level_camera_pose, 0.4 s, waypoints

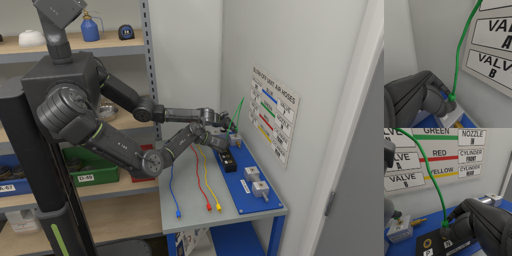R 134 680 1007, 35 71 61, 87 0 -50, 3, tips 14 30 104, 13 52 105, 5 38 53, -9 36 47, -18 35 43. L 203 678 1143, 70 71 -13, -18 0 -98, 4, tips 13 -27 104, 13 -50 105, 5 -38 52, -9 -36 47, -18 -35 43. Base. Camera 767, -1 50 87, 100 3 0
R533670502535571561587500450003t500500500i500500500m500500500r500500500l500500500 L551670536570571487482500402004t500500500i500500500m500500500r500500500l500500500 B500500500

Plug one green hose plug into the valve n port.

R534673502535571561587500450000t500509497i501490497l501499501 L551672536570571487482500402000t500491497i501509497m500500501l500501500
